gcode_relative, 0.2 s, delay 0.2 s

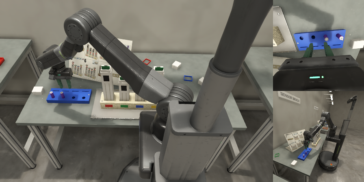R 378 561 120, -1 -1 -100, 0 100 -1, 38. Base. Camera -431 152 926, 70 0 -72, 2 -100 2

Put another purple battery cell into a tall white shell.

G91 G1 X-0.9 Y7.7 Z-5.4
